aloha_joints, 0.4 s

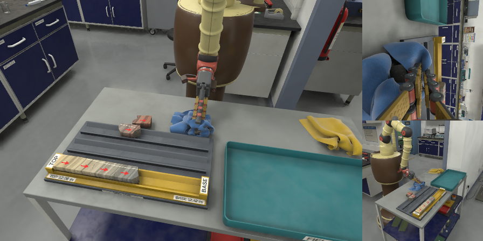R joints 1 37 69 94 0 -86 -90, 523 -9 64, 91 -2 -41, 41 -1 91, 2. Torso joints 352. Base. Camera 1110 5 583, -74 -9 -67, -15 99 3
[0.015, 0.646, 1.196, 1.648, 0.007, -1.499, -1.566, 0.02, 0.352, 0.000, 0.000, 0.000]

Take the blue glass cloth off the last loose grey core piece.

[0.018, 0.654, 1.190, 1.635, 0.005, -1.488, -1.567, 0.00, 0.352, 0.000, 0.000, 0.000]
